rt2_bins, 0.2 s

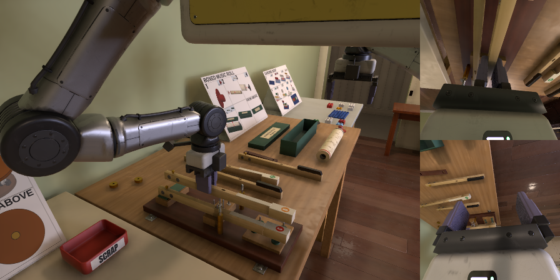R 517 24 270, 0 0 -100, 0 -100 0, 94. L 142 270 94, -1 0 -100, 100 0 -1, 12. Camera -351 -65 455, 78 51 -37, 54 -84 -1

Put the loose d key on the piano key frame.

0 128 128 128 128 128 128 0 129 128 126 128 128 128 233
